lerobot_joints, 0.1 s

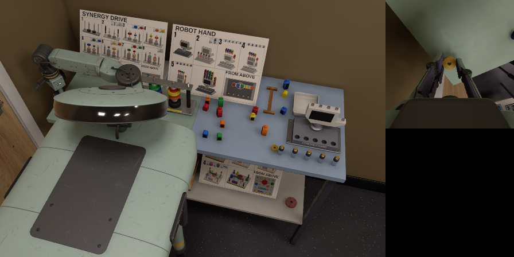R joints -22 100 -89 71 -81 94 -56, 561 524 41, 0 0 -100, -51 -86 0, 27. Torso joints 575. Base. Camera -315 -307 1175, 59 15 -79, 25 -97 0
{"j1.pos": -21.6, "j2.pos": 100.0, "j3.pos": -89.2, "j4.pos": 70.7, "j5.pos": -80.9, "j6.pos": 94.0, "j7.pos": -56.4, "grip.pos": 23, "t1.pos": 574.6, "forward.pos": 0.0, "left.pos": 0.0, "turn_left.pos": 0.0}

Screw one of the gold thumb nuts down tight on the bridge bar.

{"j1.pos": -20.1, "j2.pos": 102.8, "j3.pos": -86.7, "j4.pos": 71.0, "j5.pos": -79.1, "j6.pos": 97.1, "j7.pos": -64.4, "grip.pos": 1, "t1.pos": 574.6, "forward.pos": 0.0, "left.pos": 0.0, "turn_left.pos": 0.0}
